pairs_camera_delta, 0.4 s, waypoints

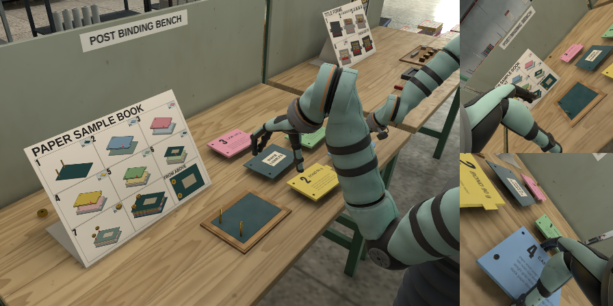R 399 -9 1254, 3 82 57, -80 -32 50, 81, tips 13 -16 100, 18 98 98, 3 99 99. L 95 10 755, -1 84 55, 76 36 -54, 81, tips 13 10 103, 18 -89 104, 3 -90 105. Base. Camera 711, 1 -84 -55

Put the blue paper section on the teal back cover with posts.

R: position x=-25 y=-22 z=-40 rotation rx=+0.2 ry=+0.0 rz=-0.5 thumb thumb_x=-1 thumb_y=+9 thumb_z=+3 index index_x=-1 index_y=-7 index_z=+3 middle middle_x=+0 middle_y=-3 middle_z=+1 | L: position x=+0 y=+0 z=+0 rotation rx=+0.1 ry=+0.0 rz=+0.0 | base forward=+0 left=+1 turn_left=+0.0
